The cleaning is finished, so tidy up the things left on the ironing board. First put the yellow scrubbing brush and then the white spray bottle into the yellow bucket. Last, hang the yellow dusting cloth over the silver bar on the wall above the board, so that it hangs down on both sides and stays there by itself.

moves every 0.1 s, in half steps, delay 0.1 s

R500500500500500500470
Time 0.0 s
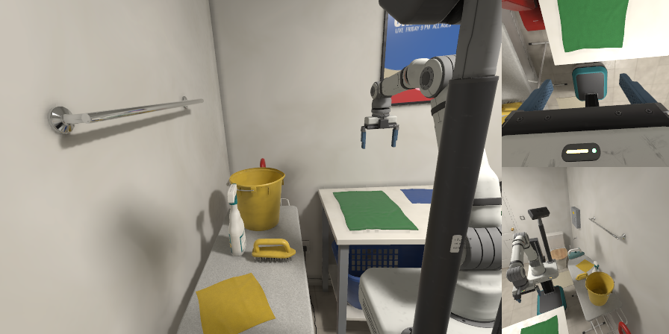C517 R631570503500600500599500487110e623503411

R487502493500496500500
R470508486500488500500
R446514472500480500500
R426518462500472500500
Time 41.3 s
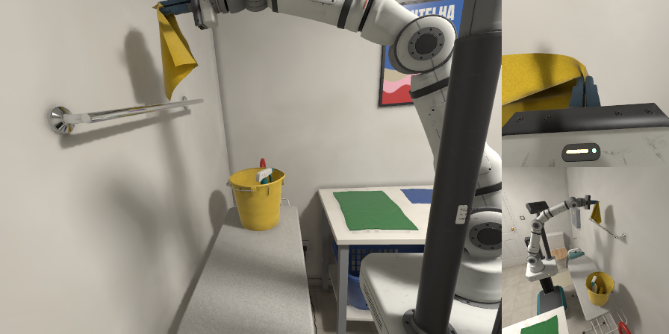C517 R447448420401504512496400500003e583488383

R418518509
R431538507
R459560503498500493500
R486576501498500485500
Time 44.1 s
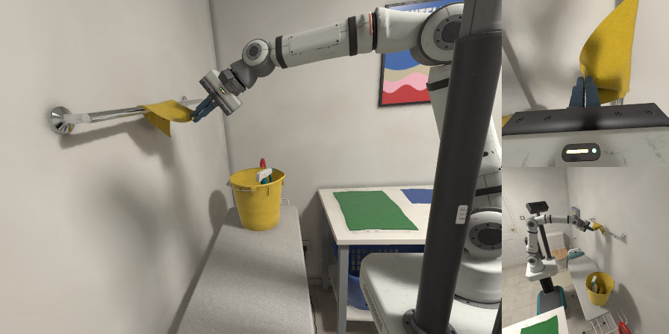C517 R459516418418557510443418507003e594484379

hold
R500498500500500500532
hold
hold
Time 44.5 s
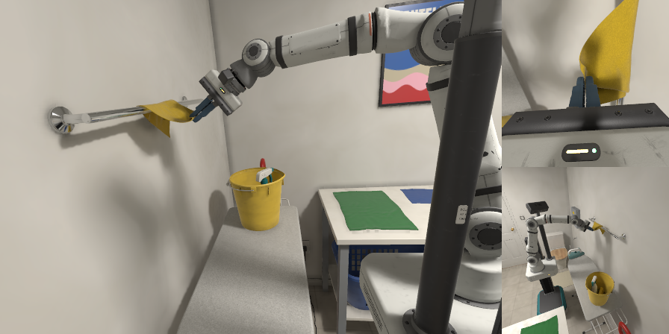C517 R459516418418557510443418507006e594484379

hold
hold
hold
hold
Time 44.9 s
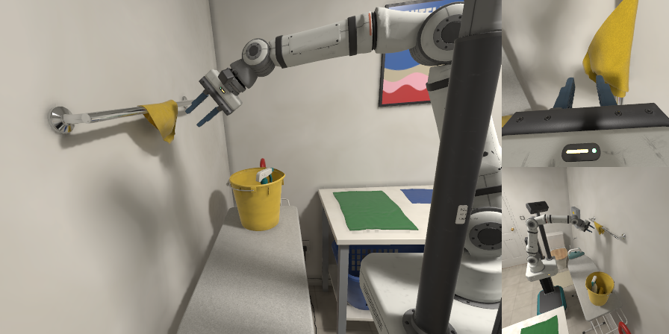C517 R459516418418557510443418507035e594484379

hold
hold
R518498498499500499540
R539494496498500496540
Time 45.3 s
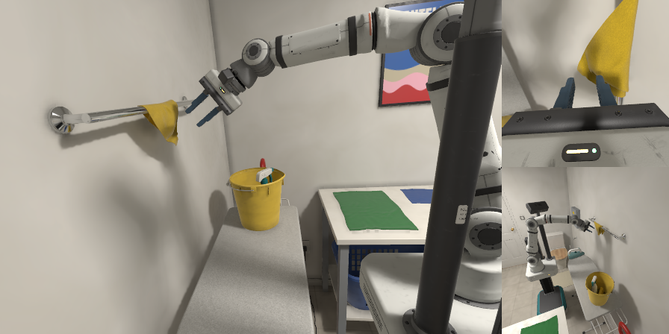C517 R459516418418557510443418507035e594484379

R563488493500500494540
R577486490501500493540
R580488490500500492535
R576488491498500493500
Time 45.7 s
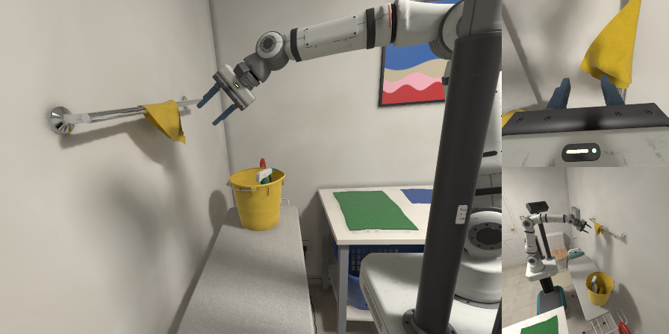C517 R471514417421560510441420507054e604482376

R562490495498500493500
R544494494
R521498498
R506500500500500497500
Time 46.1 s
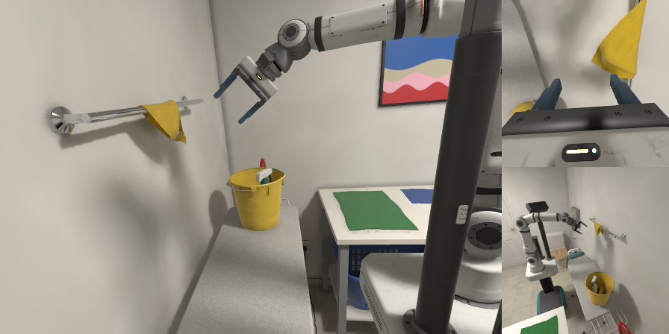C517 R484512415423563510437423508080e614480371

hold
hold
hold
hold
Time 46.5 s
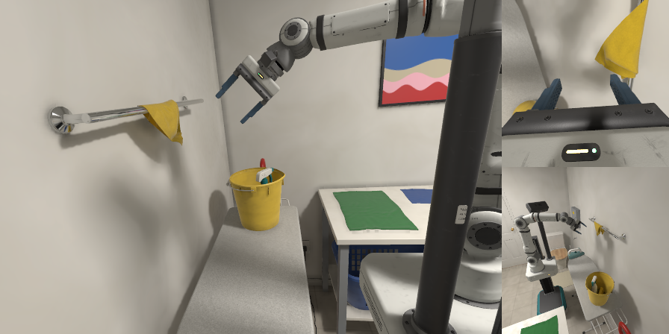C517 R485512415424564510436423508080e614480371

hold
hold
hold
hold
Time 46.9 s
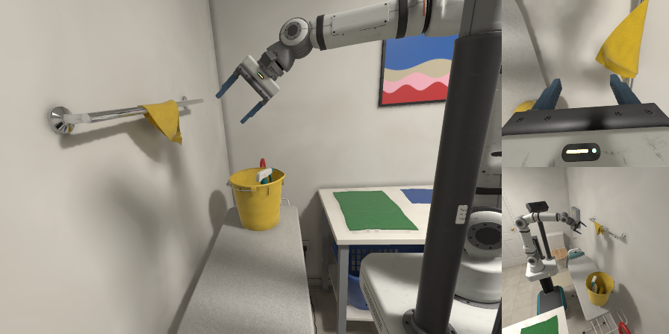C517 R485512415424564510436423508080e614480371

hold
hold
hold
hold
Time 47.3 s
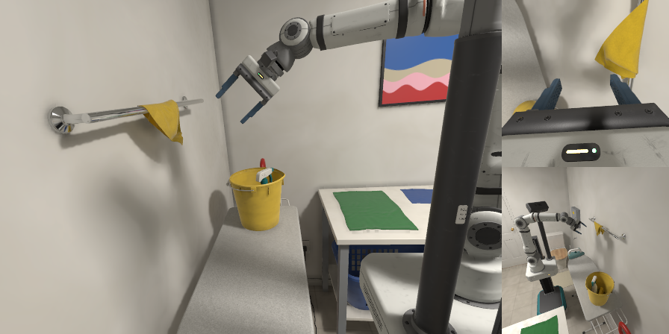C517 R485512415424564510436423508080e614480371

hold
hold
hold
hold
